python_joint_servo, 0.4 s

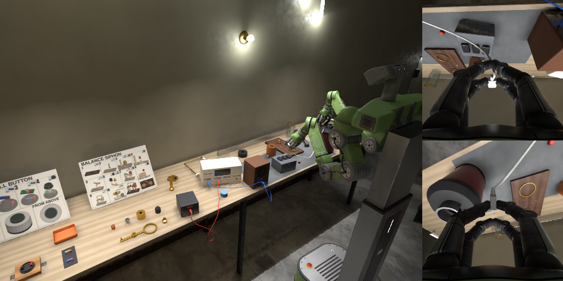R joints 14 11 74 41 123 143 34, 602 -332 271, 25 -7 -97, 26 97 0, 3, tips 18 -8 146, 18 11 146, -18 5 145, -18 -5 145. L joints -15 -40 83 91 37 -128 -33, 483 123 254, 53 0 -85, 0 100 0, 0, tips 19 3 147, 18 -5 147, -18 -14 146, -18 13 146. Torso joints 742. Base. Camera -596 1356 1085, 77 -44 -45, -50 -87 -1
right.servo_j([0.251, 0.201, 1.286, 0.707, 2.151, 2.502, 0.597])
right.gripper.move(0.003)
right.move_thumb(0.018, -0.008, 0.146)
right.move_index(0.018, 0.011, 0.146)
right.move_middle(-0.018, 0.005, 0.145)
right.move_ring(-0.018, -0.005, 0.145)
left.servo_j([-0.269, -0.705, 1.453, 1.584, 0.650, -2.230, -0.579])
left.gripper.move(0.000)
left.move_thumb(0.019, 0.003, 0.147)
left.move_index(0.018, -0.005, 0.147)
left.move_middle(-0.018, -0.014, 0.146)
left.move_ring(-0.018, 0.013, 0.146)
torso.move(0.742)
base.move(0.000, 0.000, 0.000)

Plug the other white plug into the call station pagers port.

right.servo_j([0.249, 0.208, 1.280, 0.702, 2.151, 2.501, 0.599])
right.gripper.move(0.000)
right.move_thumb(0.018, 0.015, 0.134)
right.move_index(0.018, -0.022, 0.127)
right.move_middle(-0.018, -0.023, 0.127)
right.move_ring(-0.018, 0.023, 0.127)
left.servo_j([-0.267, -0.700, 1.453, 1.578, 0.652, -2.230, -0.580])
left.move_thumb(0.019, -0.021, 0.132)
left.move_index(0.018, 0.029, 0.124)
left.move_middle(-0.018, 0.018, 0.128)
left.move_ring(-0.018, -0.019, 0.128)
base.move(-0.001, 0.000, 0.000)
